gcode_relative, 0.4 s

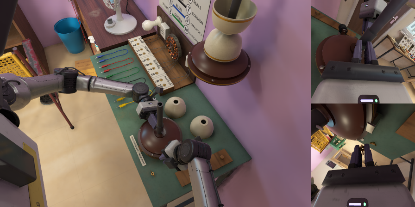R 451 -7 97, -35 41 -84, 32 -80 -52, 11. L 481 132 108, 0 -100 0, -92 0 40, 12. Base. Camera 308 -250 866, 23 52 -83, 90 -43 -2

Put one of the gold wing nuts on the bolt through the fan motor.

T1 G91 G1 X3.5 Y10.4 Z7.1 A5.7 B11.0 C-10.9 S0.0
T2 G91 G1 X0.0 Y0.1 Z-0.4 A0.1 B5.6 C0.0 S0.0
